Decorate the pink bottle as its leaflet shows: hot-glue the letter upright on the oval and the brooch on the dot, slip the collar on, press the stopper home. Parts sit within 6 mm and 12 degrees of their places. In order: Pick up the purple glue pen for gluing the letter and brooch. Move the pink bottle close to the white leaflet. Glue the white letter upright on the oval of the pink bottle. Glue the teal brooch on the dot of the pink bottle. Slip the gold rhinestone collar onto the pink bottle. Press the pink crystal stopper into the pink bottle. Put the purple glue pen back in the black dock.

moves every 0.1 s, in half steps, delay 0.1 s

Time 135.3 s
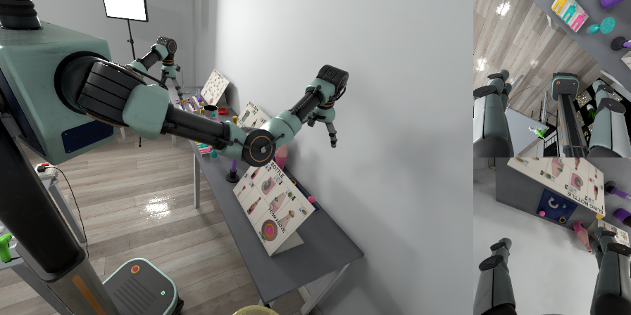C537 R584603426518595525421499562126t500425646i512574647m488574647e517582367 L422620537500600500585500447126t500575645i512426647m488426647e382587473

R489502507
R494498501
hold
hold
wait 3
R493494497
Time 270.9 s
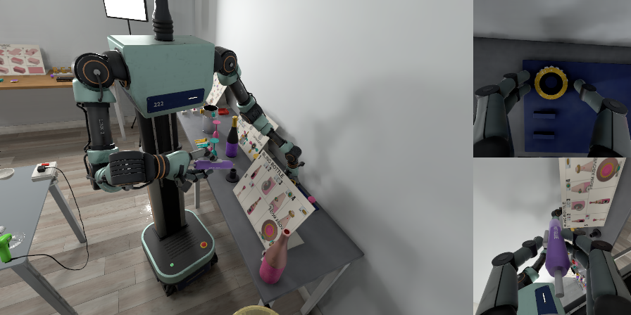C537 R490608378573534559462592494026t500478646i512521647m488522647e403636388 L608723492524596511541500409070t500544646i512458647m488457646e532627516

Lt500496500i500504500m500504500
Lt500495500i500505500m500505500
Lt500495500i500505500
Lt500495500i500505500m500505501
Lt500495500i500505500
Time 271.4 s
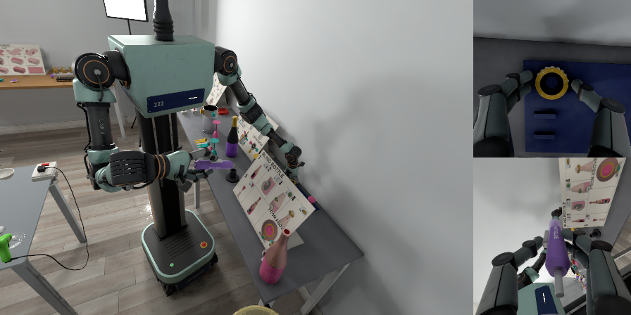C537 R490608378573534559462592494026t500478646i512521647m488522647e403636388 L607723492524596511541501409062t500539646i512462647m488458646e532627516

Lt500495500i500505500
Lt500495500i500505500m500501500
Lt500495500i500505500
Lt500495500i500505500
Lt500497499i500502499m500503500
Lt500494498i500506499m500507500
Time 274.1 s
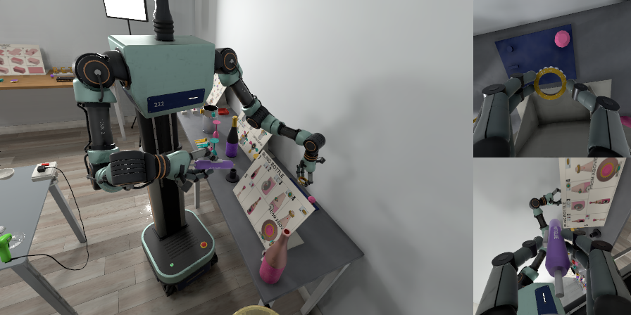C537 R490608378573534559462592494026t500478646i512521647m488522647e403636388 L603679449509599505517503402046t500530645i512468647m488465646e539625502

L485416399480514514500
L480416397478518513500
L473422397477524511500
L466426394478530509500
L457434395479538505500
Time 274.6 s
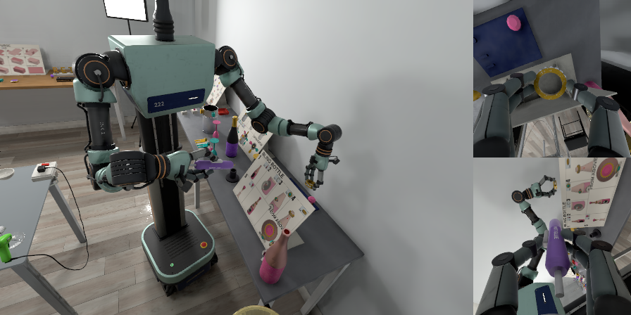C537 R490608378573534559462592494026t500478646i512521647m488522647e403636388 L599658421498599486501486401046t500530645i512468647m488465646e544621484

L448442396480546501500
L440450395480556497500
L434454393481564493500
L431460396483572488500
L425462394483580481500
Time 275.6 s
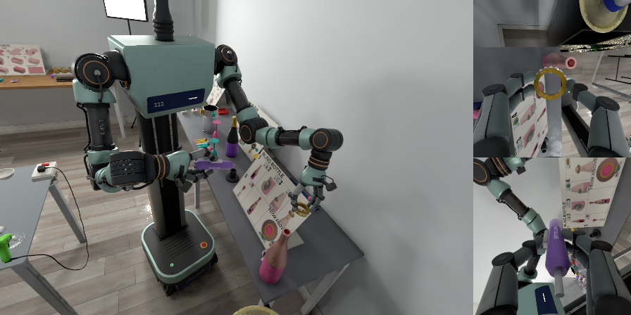C537 R490608377573534559462592494026t500478646i512521647m488522647e403636388 L566638367490595472404483478046t500530645i512468647m488465646e528613444

L443512445498576471500
L465528468499548480500
L485536488499522491500
L497528501
Rt500505499i500496499m500493498
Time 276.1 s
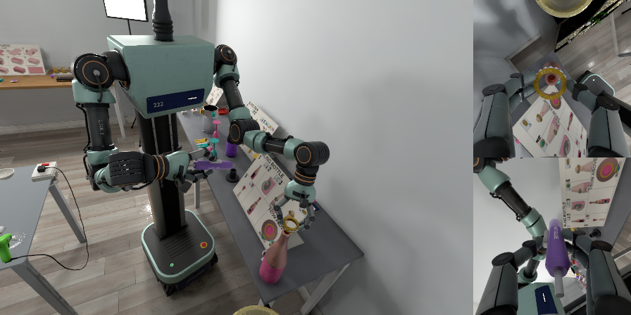C537 R490608377573534559462592494026t500478646i512521647m488522647e403636388 L557644356494597475403500524046t500530645i512468647m488465646e518610435

hold
hold
hold
hold
L501498504
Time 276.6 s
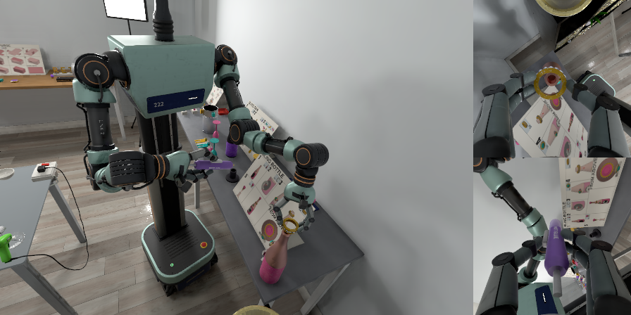C537 R490608377573534559462592494027t500478646i512521647m488522647e403636388 L557645357494596474403500524046t500530645i512468647m488465646e518611436

L502498505
hold
hold
hold
L496508501501500498500
L492520499503500499500
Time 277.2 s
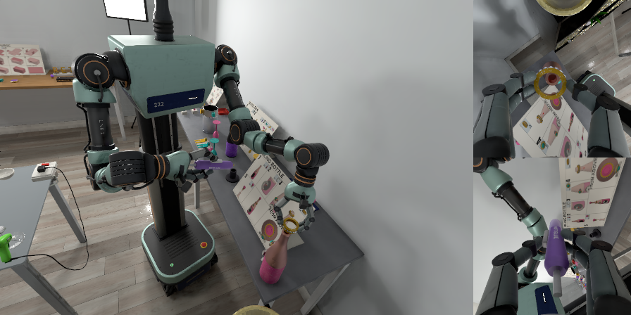C537 R490608378573534559462592494027t500478646i512521647m488522647e403636388 L557645357494596474403500524046t500530645i512468647m488465646e518611436

L491528501503500499500
L497528503
L499530504
L499532504
L499544504
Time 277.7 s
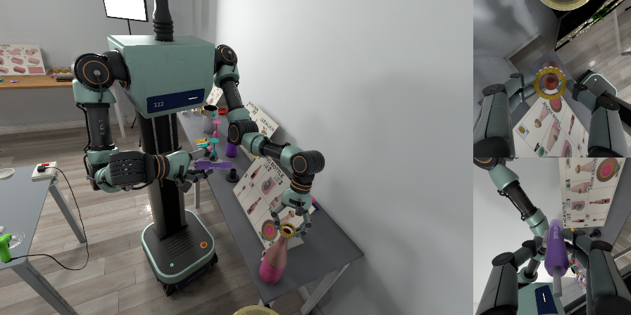C537 R490608377573534559462592494027t500478646i512521647m488522647e403636388 L556652356495597476403501524046t500530645i512468647m488465646e517612436

L499556502
L499560502
L499556504
L501542504
L501528504
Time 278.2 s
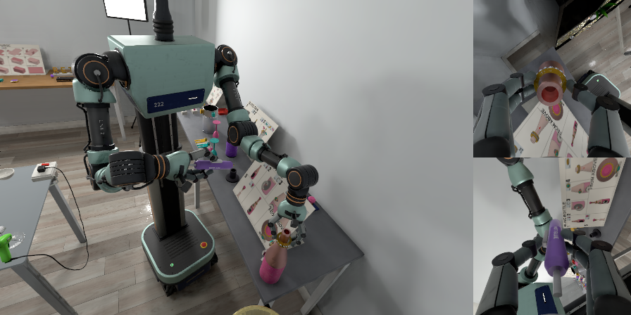C537 R490608377573534559462592494027t500478646i512521647m488522647e403636388 L556666356495597476403501524046t500530645i512468647m488465646e516614438

L499518502
L499514502
L499506502
hold
hold
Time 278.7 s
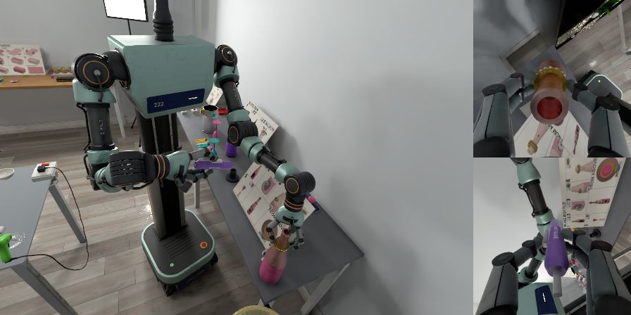C537 R490608378573534559462592494027t500478646i512521647m488522647e403636388 L556671356495597476403501524046t500530645i512468647m488465646e517614438

Lt500495499i500507499m500501500
Lt500499500i500501500m500500501
Lt500501500i500498500m500498500
Lt500503500i500497500m500497500
L499498504t500504500i500496500m500496500
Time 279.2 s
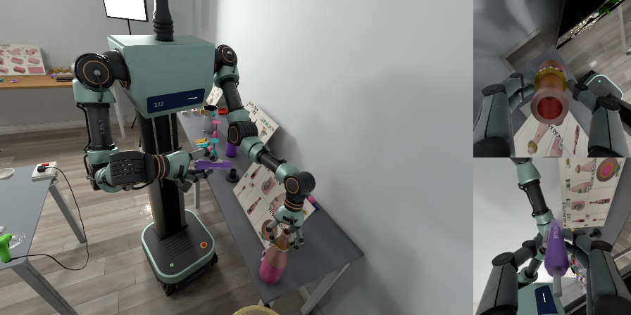C537 R490608378573534559462592494027t500478646i512521647m488522647e403636388 L556671356495597476403501524049t500531646i512466647m488464646e517614439

Lt500510500i500493500m500492500
Lt500512500i500491500m500492500
Lm500496500
hold
hold
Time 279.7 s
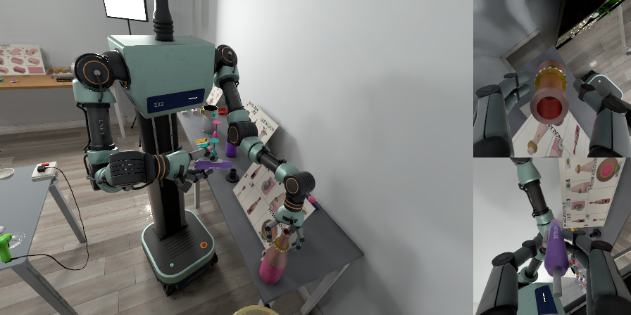C537 R490608377573534559462592494027t500478646i512521647m488522647e403636388 L556671356495597475403501524070t500544646i512457647m488456646e517614439

L499498502
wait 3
L499478504t500495500i500505500m500505500
L499456504
L499438504500502500500t500495500i500505500m500505500
L505432510500508500500i500502500
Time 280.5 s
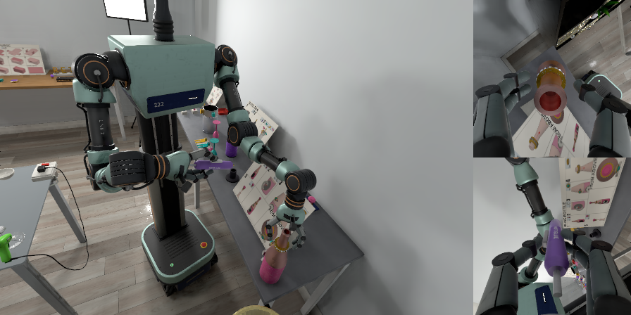C537 R490608377573534559462592494027t500478646i512521647m488522647e403636388 L556667356495597475403501524065t500542646i512459647m488459646e516614438

L525432537501532496500t500493500i500505500m500505500
L548444568503558492500t500498500i500502500m500502500
L563460591502580488500t500501500i500501500m500499500
L570472602499592485500i500499500m500498500
L573480605498598482500m500499500
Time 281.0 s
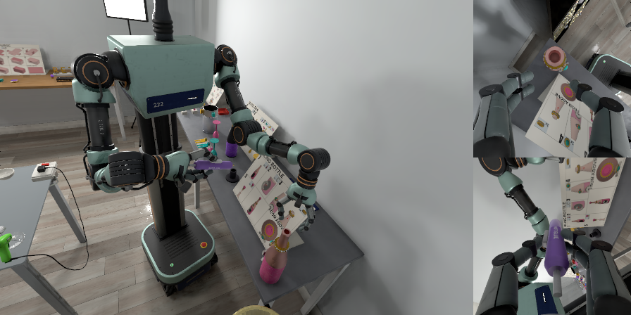C537 R490608377573534559462592494027t500478646i512521647m488522647e403636388 L564653368492597479418506557057t500537646i512463647m488463646e523615443

L573484605497598480500
L578492596497594473500
L588500593496592464500
L599510586498584457500
L601520579500568453500
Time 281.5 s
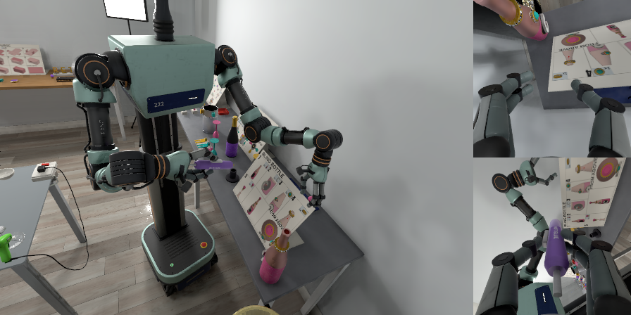C537 R490608378573534559462592494027t500478646i512521647m488522647e403636388 L585650394498598482491518598060t500539646i512463647m488462646e535619460

L598534576501550456500
L590544581503534461500
L573558592506518470500
L555566601506506479500
L541574604505498485500
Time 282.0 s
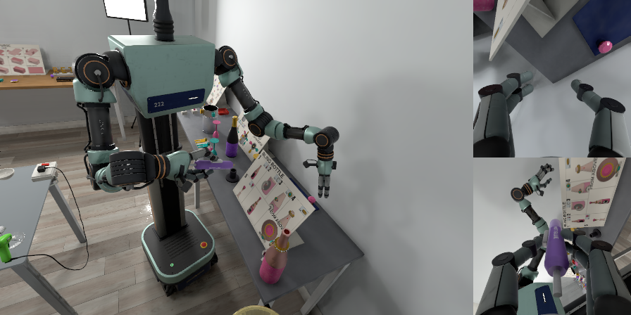C537 R490608378573534559462592494027t500478646i512521647m488522647e403636388 L609660415524595481536509593060t500539646i512463647m488462646e540623481

L534580606502498488500
L534580601499502485500
L535580598497506480500
L535580587495510477500
L530578570497510480500
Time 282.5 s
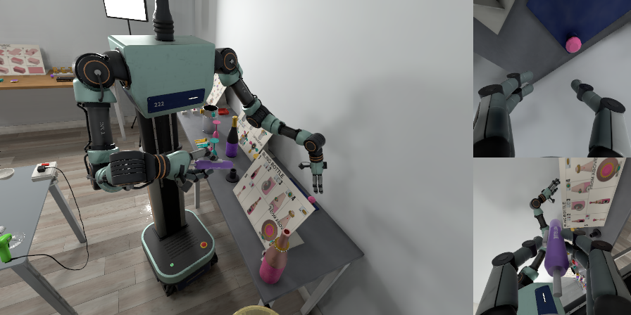C537 R490608378573534559462592494027t500478646i512521647m488522647e403636388 L620681441537591482539503592060t500539646i512463647m488462646e539625505

L517570542498508487500
L504562518498504493500
L497550501
L498538499
L496524499
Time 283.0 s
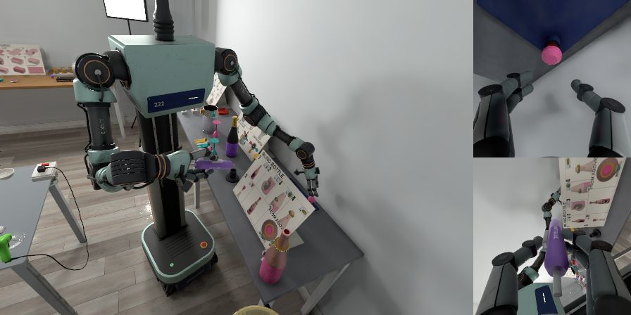C537 R490608378573534559462592494027t500478646i512521647m488522647e403636388 L624698451545587478544500590060t500539646i512463647m488462646e535626509

hold
hold
hold
L497496501
hold
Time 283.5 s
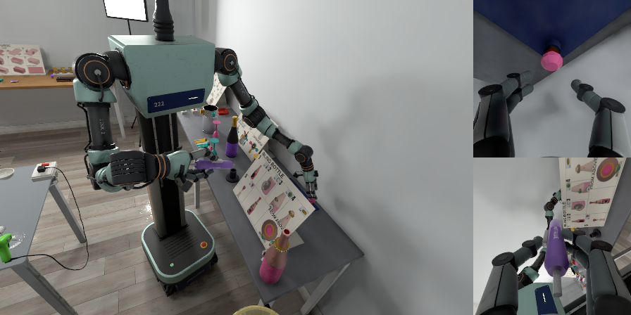C537 R490608378573534559462592494027t500478646i512521647m488522647e403636388 L624702451545587478544500590060t500539646i512463647m488462646e535627507

hold
L498496499
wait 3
L495512502
L495528502
L495544502
L497548501
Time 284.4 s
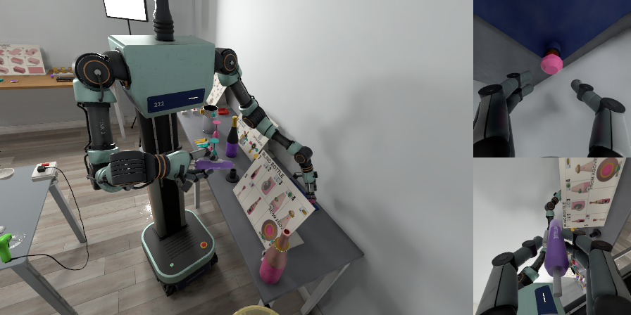C537 R490608378573534559462592494027t500478646i512521647m488522647e403636388 L624705451545587478544500590060t500539646i512463647m488462646e534628506

L497544503
L497532501
L497516501
hold
hold
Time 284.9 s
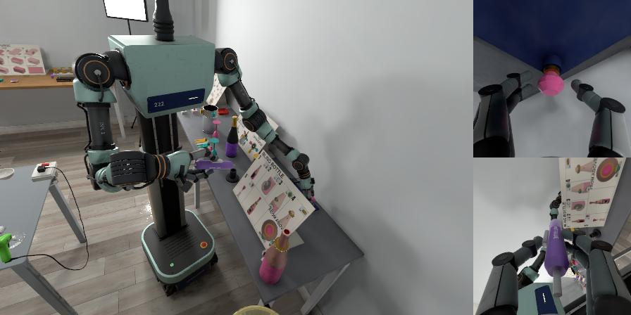C537 R490608378573534559462592494027t500478646i512521647m488522647e403636388 L624715451545587478544500590060t500539646i512463647m488462646e535628499

hold
Lt500495500i500505500m500505500
hold
Lt500495500i500505500m500505500
Lt500495500i500505500m500505500
Lt500495500i500505500m500505500
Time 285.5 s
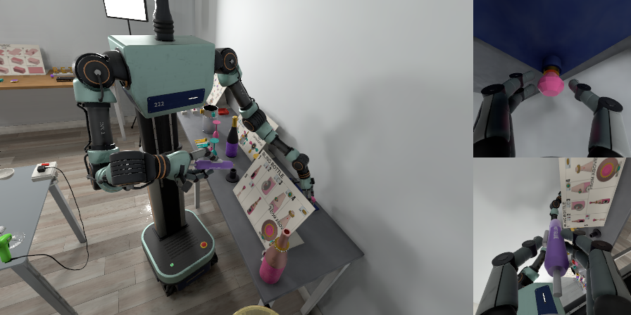C537 R490608378573534559462592494027t500478646i512521647m488522647e403636388 L624715451545587478544500590051t500535646i512467647m488466646e535628499

Lt500495500i500505500m500505500
Lt500495500i500505500m500505500
Lt500495500i500505500m500505500
Lt500495500i500505500m500505500
Lt500499500i500505500m500499500
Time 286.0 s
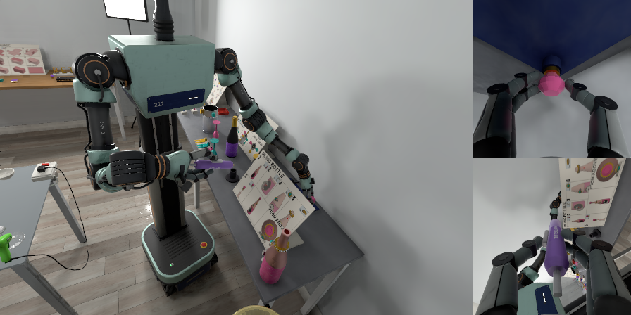C537 R490608378573534559462592494027t500478646i512521647m488522647e403636388 L624715451545587478544500590037t500528646i512474647m488473647e535628499

Li500505500m500499500
Lt500498499i500501499m500502499
Lt500492498i500504499m500506499
Lt500488497i500506498m500509498
Li500507498
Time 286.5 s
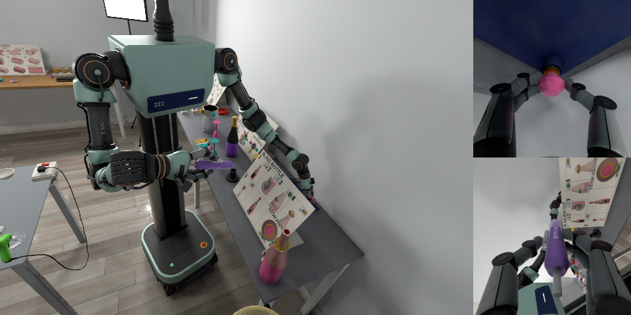C537 R490608378573534559462592494027t500478646i512521647m488522647e403636388 L624715452545587478544500590035t500527646i512477647m488473647e535628499

R494506494497500503500 L497490501i500508498
R488520481493502508500 L497478501m500509498
R473534463488502515500 L497462501
R456544446482502521500 L496446499t500489497
R440550431478502526500 L496432494503504499500
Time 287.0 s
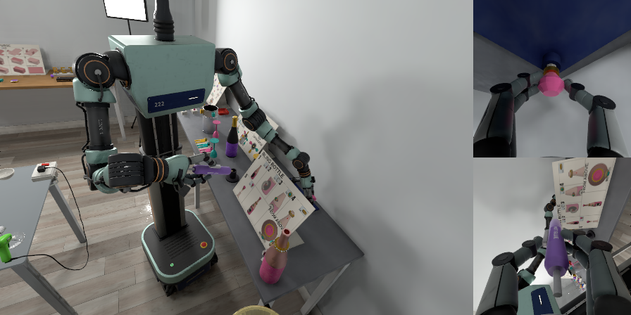C537 R488612374571541557457590490027t500478646i512521647m488522647e400635386 L624711452545587478544500590033t500525646i512478647m488473647e534628502

R426552422474500531500 L495422485505510498500m500510498
R419550418475502534500 L490414462514528497500i500508498
R421548418477504534500 L485410435525550496500t500488496
R420550416479506535500 L479406412532566494500t500487496i500509497
R419548418481508534500 L474408401531572492500m500511497
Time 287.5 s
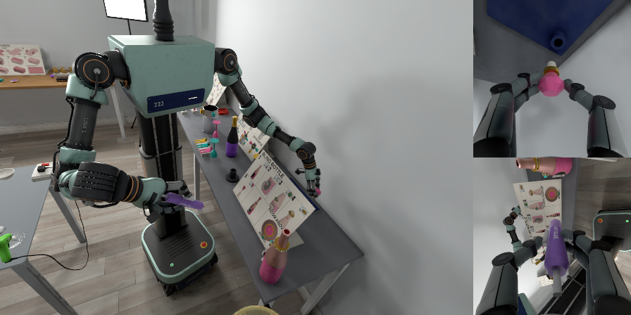C537 R470626353557569544435571474027t500478646i512521647m488522647e386627373 L622692444542588478560491579033t500525646i512478647m488473647e536627506

R417548417484512533500 L469408397527572491500
R415546423487514529500 L467410403520568490500
R415544425488514528500 L464412404513564492500
R413540424487516525500 L460414405509560493500
R411540423484516526500 L454414403504556495500
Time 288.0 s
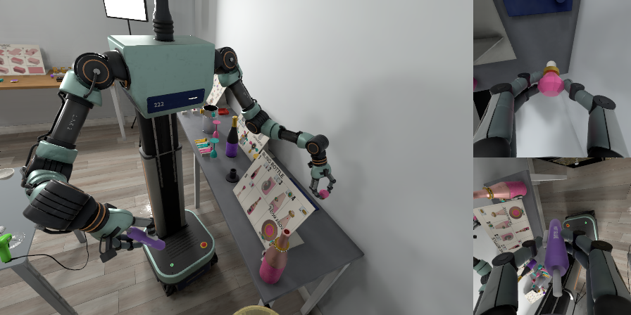C537 R450639331539587529416547473027t500478646i512521647m488522647e375619367 L615669418535590474592472527032t500525645i512478646m488473646e538626490

R412538426484514526500 L448420407499550496500
R408538424485512529500 L440422406494548498500
R407534428487510531500 L432428412491544501500
R406528436488510534500 L425430413489540507500
R413520452491508531500 L421438418490534511500
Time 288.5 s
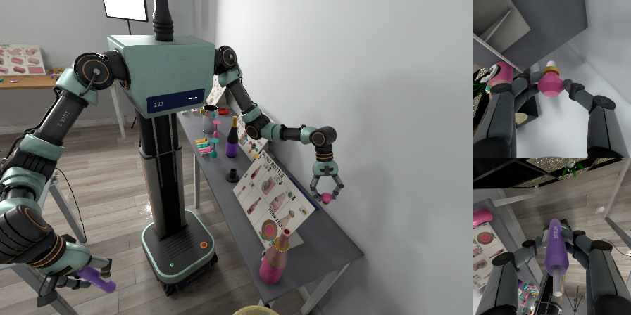C537 R426650310519597514404522480027t500478646i512521647m488522647e368613364 L600649393522589460594469484032t500525645i512478646m488473646e537624472

R424510464494506528500 L413440418492528516500
R444500478495504519500 L409448423493522519500
R464496487498502512500 L403450422496516524500
L401458426499512527500
R497496503499500502500 L401468428502508529500
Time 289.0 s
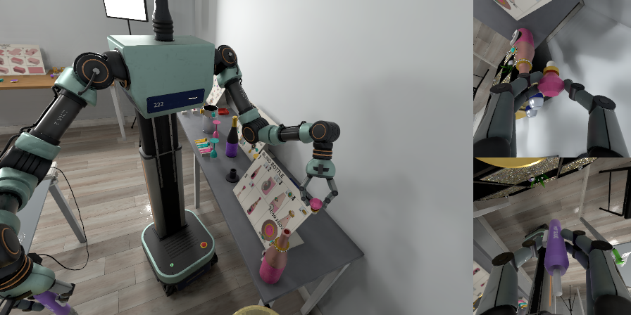C537 R409653300500600508401501484027t500478646i512521647m488522647e368611362 L578635371500587451591480464032t500525645i512478646m488473646e532619455

L405486438507504528500
L428508457505502521500
L461528479502502511500
R501496504 L488534498501500504500
hold
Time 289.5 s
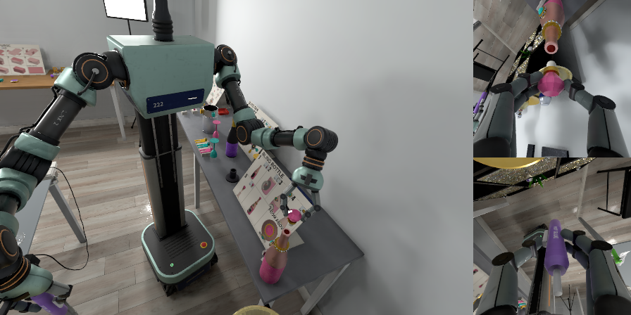C537 R408653300499600508401501484027t500478646i512521647m488522647e368611362 L557634356480587454592499460032t500525645i512478646m488473646e524613442

hold
L501498504
hold
hold
hold
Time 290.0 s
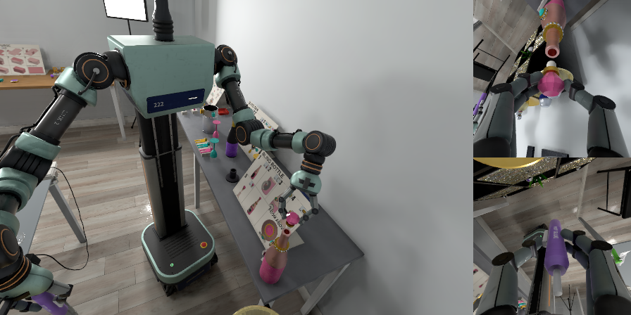C537 R408653300499600508401501484027t500478646i512521647m488522647e368611362 L557636356480587454592500460032t500525645i512478646m488473646e524614443

R502496505 L502500507
hold
hold
R501496504
hold
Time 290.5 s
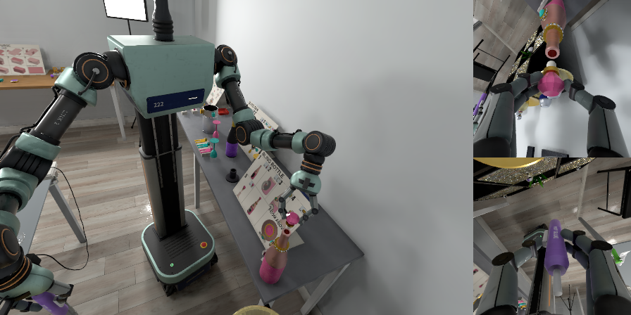C537 R408653300499600508401501484027t500478646i512521647m488522647e368611362 L557636357480587454592500460032t500525645i512478646m488473646e524614443

L501498504
L504508508496500501500
L505520510490500503500
L505528510
L504524508496500501500
L501514504
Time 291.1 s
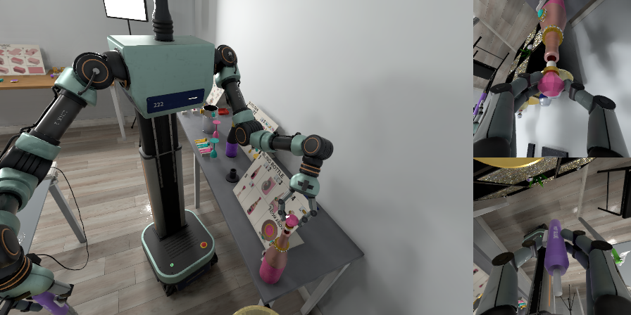C537 R408653300499600508401501484027t500478646i512521647m488522647e368611362 L558641358479584451592499460032t500525645i512478646m488473646e524617446

L499504504
hold
hold
Lt500484494i500510497m500514496
L501500504t500477491i500516495m500519494
L501502504
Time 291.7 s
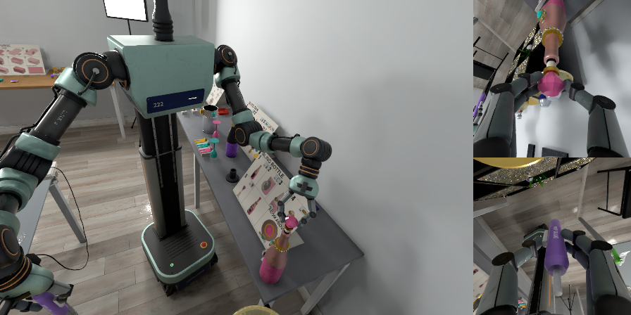C537 R408653300499600508401501484027t500478646i512521647m488522647e368611362 L558642358479584450592499460032t500525645i512478646m488474646e524618447

L501506504t500477491i500517495m500520494
L501508504
L499508504
L499508502
L501508503
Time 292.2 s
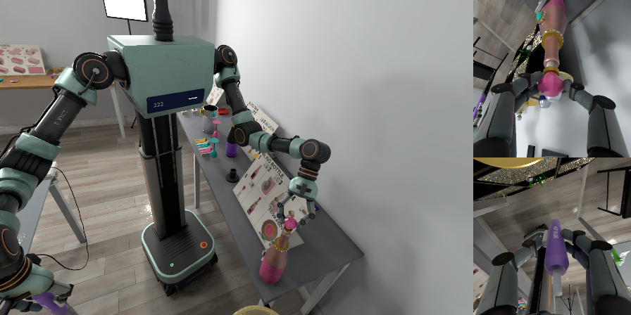C537 R408653300499600508401501484027t500478646i512521647m488522647e368611362 L558644358479584450592499460031t500524645i512479646m488474646e523619447

L501508504
L501508504
L501510504
L501510504
L501508504
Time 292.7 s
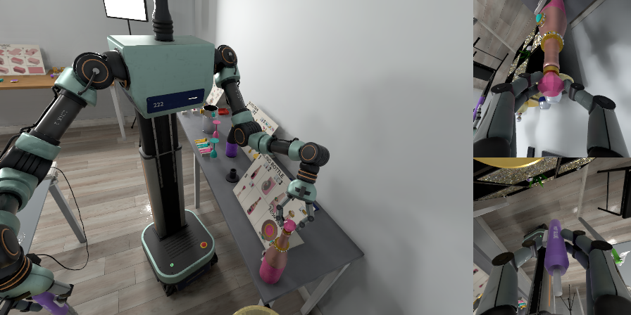C537 R408653300499600508401501484027t500478646i512521647m488522647e368611362 L558647358479584450592499460031t500524645i512479646m488474646e523619448

L501508504
L501510504
L501512504
L501512504
L501500503500500500500
